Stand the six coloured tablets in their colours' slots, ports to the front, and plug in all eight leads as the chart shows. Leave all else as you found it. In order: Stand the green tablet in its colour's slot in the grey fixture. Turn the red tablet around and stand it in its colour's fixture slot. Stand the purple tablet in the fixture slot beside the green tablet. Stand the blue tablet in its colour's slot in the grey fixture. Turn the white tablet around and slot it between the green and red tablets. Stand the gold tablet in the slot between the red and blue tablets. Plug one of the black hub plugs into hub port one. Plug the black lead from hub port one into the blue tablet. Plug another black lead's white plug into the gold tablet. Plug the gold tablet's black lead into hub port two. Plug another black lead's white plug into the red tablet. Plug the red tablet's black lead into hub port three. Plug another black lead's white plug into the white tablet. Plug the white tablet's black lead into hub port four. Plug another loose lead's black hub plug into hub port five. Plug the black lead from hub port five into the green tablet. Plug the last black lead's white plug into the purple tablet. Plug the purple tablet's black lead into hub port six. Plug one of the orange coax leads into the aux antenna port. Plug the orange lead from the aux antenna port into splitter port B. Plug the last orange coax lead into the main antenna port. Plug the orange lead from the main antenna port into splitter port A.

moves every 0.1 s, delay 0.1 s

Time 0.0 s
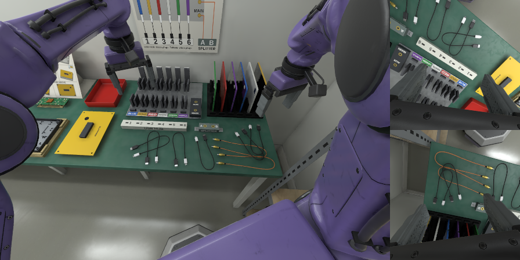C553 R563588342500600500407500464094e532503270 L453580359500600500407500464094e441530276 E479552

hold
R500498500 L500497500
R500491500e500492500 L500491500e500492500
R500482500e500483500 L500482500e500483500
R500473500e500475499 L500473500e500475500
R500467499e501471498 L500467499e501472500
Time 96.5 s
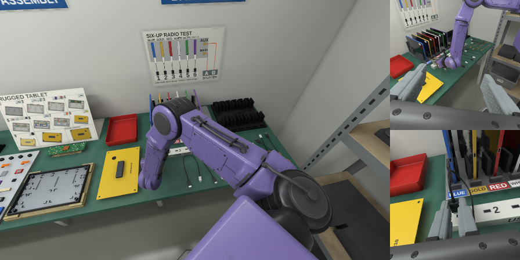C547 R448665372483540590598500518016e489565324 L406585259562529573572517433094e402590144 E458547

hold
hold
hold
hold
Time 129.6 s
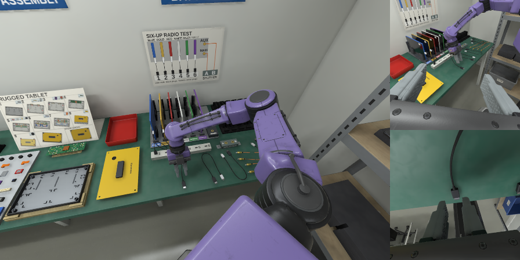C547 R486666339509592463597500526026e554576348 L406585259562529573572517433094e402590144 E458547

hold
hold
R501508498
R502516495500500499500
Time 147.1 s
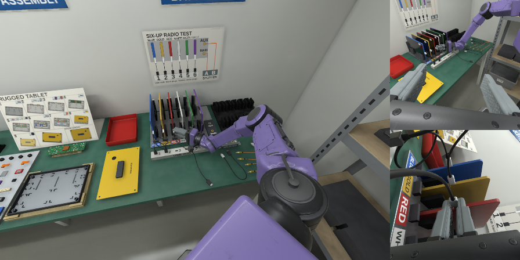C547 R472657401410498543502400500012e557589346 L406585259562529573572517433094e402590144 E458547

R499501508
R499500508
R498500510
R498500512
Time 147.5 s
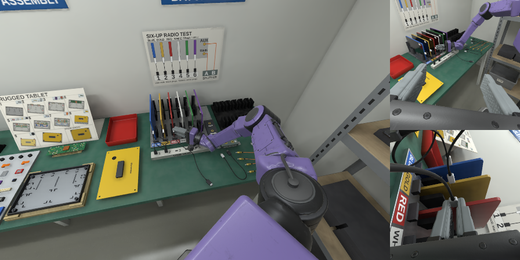C547 R472657402409498542502400500012e556589347 L406585259562529573572517433094e402590144 E458547

R498500512
R498500510500502500500
hold
hold
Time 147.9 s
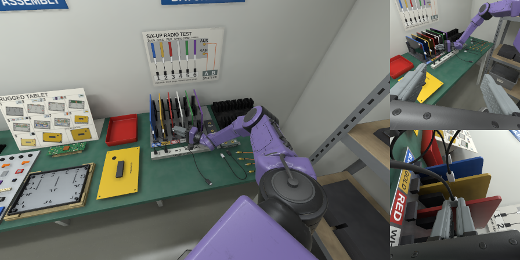C547 R472657404409498541502400500012e555590347 L406585259562529573572518433094e402590145 E458547

hold
R500500504
R500500501500502500514
R500500500500502500511
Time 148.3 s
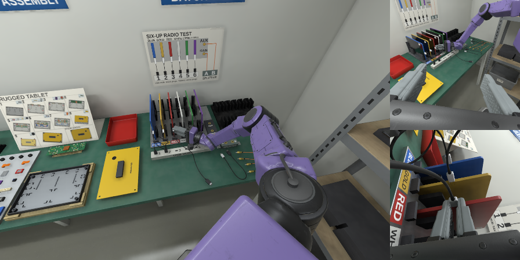C547 R472657404409498542502400500014e555590347 L406585259562529573572518433094e402590144 E458547

R500500498
hold
hold
hold
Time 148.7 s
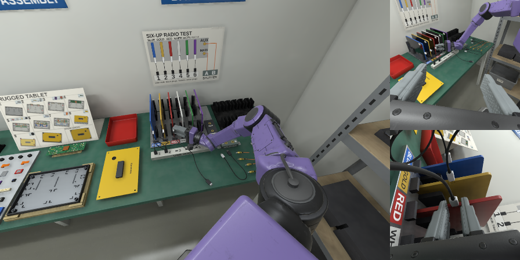C547 R472657403410499543502400500023e556589346 L406585259562529573572517432094e402590144 E458547

hold
hold
hold
R510500495
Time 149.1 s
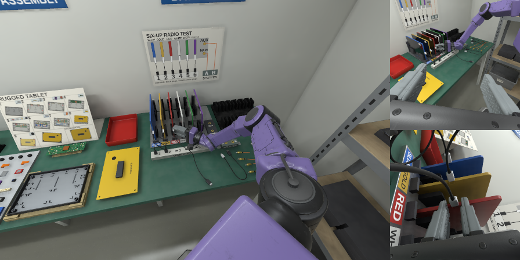C547 R472657403410499543502400500023e556589346 L406585259562529573572517433094e402590143 E458547

R521500490
R534500483501499500500
R540496476503497501500
R537485465510490504500
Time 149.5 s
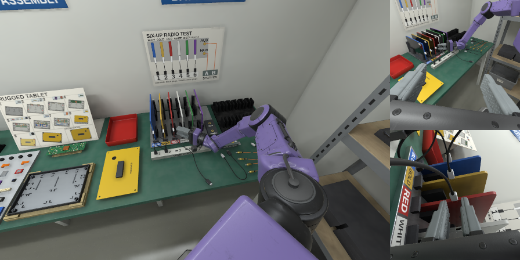C547 R478657400410499543501400500023e560588345 L406585259562529573572517432094e402590144 E458547

R530471454517483507500
R522460444525475509500
R517454438530470511500
R514453436533467512500
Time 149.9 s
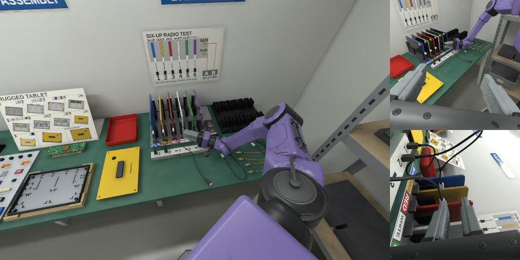C547 R487649387404487526509402483023e570585343 L406585259562529573572517432094e402590144 E458547

R514457437534466513500
R514464440535465513500
R515471444535465513500
R516480450535465513500
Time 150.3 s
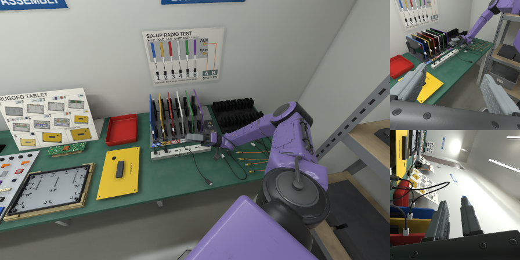C547 R491636368405473485531415457023e575582341 L406585259562529573572517432094e402590144 E458547

R516487455535465513500
R517495460535465513500
R516499463535465513503
R516503466535465513500
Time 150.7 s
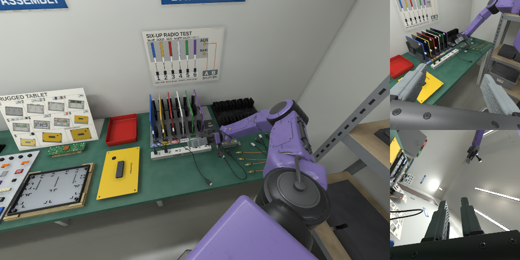C547 R496632354421474444559440446025e572581342 L406585259562529573572517433094e402590144 E458547

R516505468535465513500
R517507470535465512500
R517508472535465512500
R517508474535466512500
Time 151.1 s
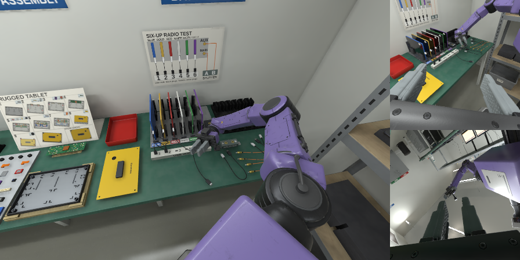C547 R501633344450493414583468454026e567579345 L406585259562529573572517433094e402590144 E458547

R517509476535466513504
R517511478535466513500
R516514482535465513500
R514519486536466512497
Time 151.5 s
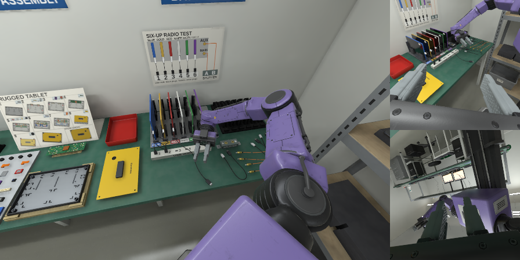C547 R506636337482522404598492480030e566574345 L406585259562529573572517432094e402590144 E458547

R513525491536466512500
R511532497535466513500
R509539504535466513500
R508545510535466513500
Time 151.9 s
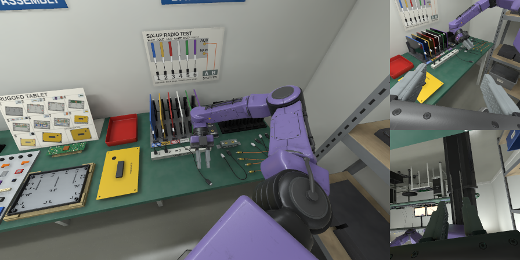C547 R510644333510555417599506516027e568570345 L406585259562529573572517432094e402590144 E458547

R507548514535467512500
R506547515534468512500
R505543515531471511500
R503535513525476510500
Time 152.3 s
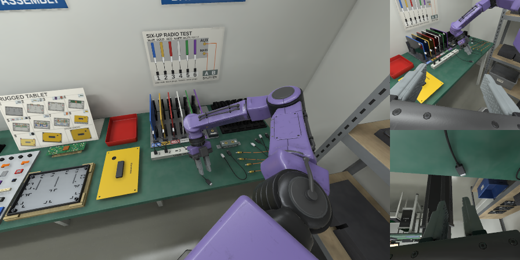C547 R513658337525582449586506551027e568570345 L406585259562529573572517432094e402590144 E458547

R502526511519483508500
R501516507512489505500
hold
hold
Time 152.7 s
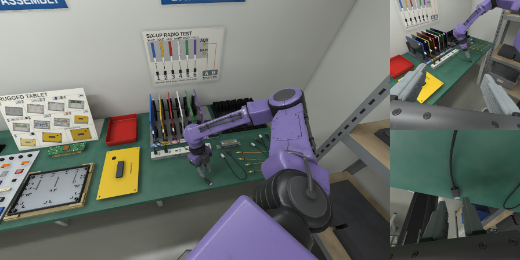C547 R513666340526592471574501567027e569572344 L406585259562529573572517432094e402590144 E458547

hold
hold
hold
R502508498500501500500
R503516496
